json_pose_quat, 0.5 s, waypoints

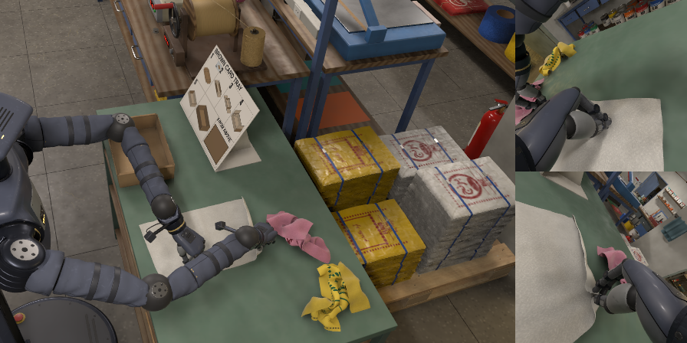R 750 -136 862, 14 1 -99, 74 66 11, 0, tips 13 41 125, 23 54 126, 6 57 125, -10 43 56, -22 42 51. L 509 -138 855, -5 -5 -100, -68 73 0, 0, tips 15 -45 125, 24 -47 125, 6 -45 124, -10 -40 63, -21 -39 56. Base. Camera 226 -1037 2270, 33 62 -72, 93 -36 11
{"right": {"position": [0.750, -0.136, 0.862], "rotation": [0.062, 0.409, 0.910, 0.032], "gripper": 0.000, "thumb": [0.013, 0.041, 0.125], "index": [0.023, 0.054, 0.126], "middle": [0.006, 0.057, 0.125], "ring": [-0.010, 0.043, 0.056], "little": [-0.022, 0.042, 0.051]}, "left": {"position": [0.509, -0.138, 0.855], "rotation": [0.032, 0.366, -0.930, 0.015], "gripper": 0.000, "thumb": [0.015, -0.045, 0.125], "index": [0.024, -0.047, 0.125], "middle": [0.006, -0.045, 0.124], "ring": [-0.010, -0.040, 0.063], "little": [-0.021, -0.039, 0.056]}, "base": [0.000, 0.000, 0.000]}

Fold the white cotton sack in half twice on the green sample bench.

{"right": {"position": [0.749, -0.167, 0.861], "rotation": [0.022, 0.410, 0.911, 0.031], "thumb": [0.018, 0.066, 0.114], "index": [0.021, 0.042, 0.120], "middle": [0.006, 0.047, 0.120], "ring": [-0.010, 0.044, 0.056]}, "left": {"position": [0.490, -0.137, 0.854], "rotation": [0.033, 0.333, -0.942, 0.012], "thumb": [0.022, -0.089, 0.098], "index": [0.015, -0.026, 0.113], "middle": [0.003, -0.027, 0.111], "ring": [-0.010, -0.041, 0.057], "little": [-0.021, -0.040, 0.052]}}
